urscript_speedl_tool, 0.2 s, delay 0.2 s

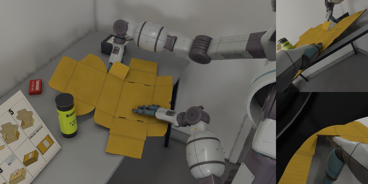R -69 1000 1337, 5 99 9, -40 10 -91, 119, tips -2 -32 139, 36 177 120, 6 190 126. L 138 1054 984, -28 95 16, 85 32 -42, 37, tips 69 -129 91, 37 -179 117, 5 -193 122. Base. Camera 1810, 3 65 76, 100 -4 0

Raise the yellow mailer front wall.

speedl(in_tool([0.000, 0.000, 0.000, 0.00, 0.00, 0.00]), a=5) # right
rq_move(0) # right
set_thumb([0.000, 0.000, 0.000]) # right
set_index([0.000, 0.000, 0.000]) # right
set_middle([0.000, 0.000, 0.000]) # right
speedl(in_tool([0.003, 0.006, 0.021, 0.00, 0.00, 0.00]), a=5) # left
rq_move(206) # left
set_thumb([-0.007, -0.001, 0.000]) # left
set_index([0.000, 0.000, 0.000]) # left
set_middle([0.002, 0.008, 0.002]) # left
set_base([0.000, 0.000, 0.00])
